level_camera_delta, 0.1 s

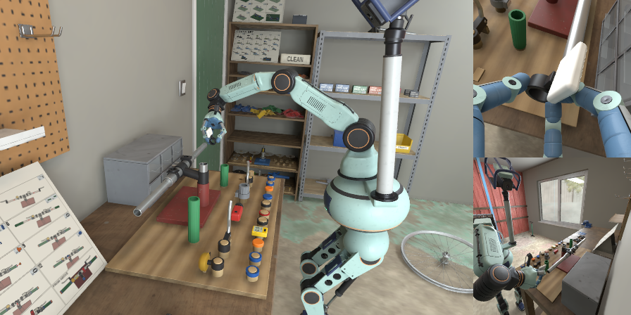R -97 377 1259, -5 61 -79, -94 23 24, 19, tips 0 -34 147, 8 6 144, -7 6 143. Base. Camera 1410, 2 34 94, 100 -5 0

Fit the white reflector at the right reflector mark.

R478501496495495525485t500523491i491484490m505487494 B500500500
